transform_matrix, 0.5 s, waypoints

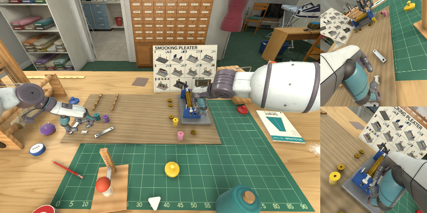R 740 -187 84, 0 0 -100, 98 18 0, 11, tips 24 36 133, 26 79 134, 8 55 81. L 649 378 38, 0 0 -100, -42 91 0, 18, tips 24 -31 133, 25 -85 136, 9 -54 93. Base. Head 0 41. Camera 193 0 584, 75 0 -66, 0 -100 0
right matrix: -0.185 0.983 0.001 0.740 0.983 0.185 -0.001 -0.187 -0.001 0.001 -1.000 0.084; gripper: 0.011; thumb: 0.024 0.036 0.133; index: 0.026 0.079 0.134; middle: 0.008 0.055 0.081
left matrix: -0.909 -0.416 -0.001 0.649 -0.416 0.909 0.003 0.378 -0.001 0.003 -1.000 0.038; gripper: 0.018; thumb: 0.024 -0.031 0.133; index: 0.025 -0.085 0.136; middle: 0.009 -0.054 0.093
base: 0.000 0.000 0.000
head: 0.000 0.722

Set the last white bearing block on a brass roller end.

right matrix: -0.185 0.983 0.000 0.740 0.983 0.185 -0.001 -0.187 -0.001 0.000 -1.000 0.083; gripper: 0.007; thumb: 0.024 0.038 0.132; index: 0.026 0.076 0.134
left matrix: -0.918 -0.396 0.001 0.653 -0.396 0.918 0.003 0.376 -0.002 0.003 -1.000 0.008; thumb: 0.024 -0.031 0.132; middle: 0.009 -0.054 0.092
head: 0.000 0.724
